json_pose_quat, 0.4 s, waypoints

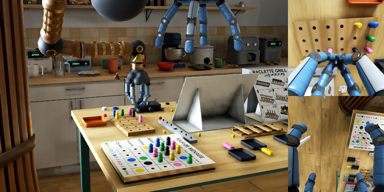R 580 92 477, 0 0 -100, 0 100 0, 195, tips 0 -110 179, 109 0 179, 0 109 179, -109 0 179. L 174 739 112, 0 1 -100, -99 11 0, 12, tips 0 15 178, 16 0 178, -1 -16 178, -16 0 178. Camera 748 -871 551, -31 92 -23, 95 32 0
{"right": {"position": [0.580, 0.092, 0.477], "rotation": [0.001, 0.000, -1.000, 0.001], "gripper": 0.195, "thumb": [0.000, -0.110, 0.179], "index": [0.109, 0.000, 0.179], "middle": [0.000, 0.109, 0.179], "ring": [-0.109, 0.000, 0.179]}, "left": {"position": [0.174, 0.739, 0.112], "rotation": [0.002, -0.667, 0.745, 0.002], "gripper": 0.012, "thumb": [0.000, 0.015, 0.178], "index": [0.016, 0.000, 0.178], "middle": [-0.001, -0.016, 0.178], "ring": [-0.016, 0.000, 0.178]}}

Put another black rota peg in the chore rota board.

{"right": {"position": [0.581, 0.092, 0.477], "rotation": [0.001, 0.001, -1.000, 0.001]}, "left": {"position": [0.226, 0.648, 0.116], "rotation": [-0.001, -0.667, 0.745, 0.000], "gripper": 0.000, "thumb": [0.000, -0.003, 0.167], "index": [-0.010, 0.001, 0.161], "middle": [0.000, 0.009, 0.161], "ring": [0.010, -0.001, 0.161]}}
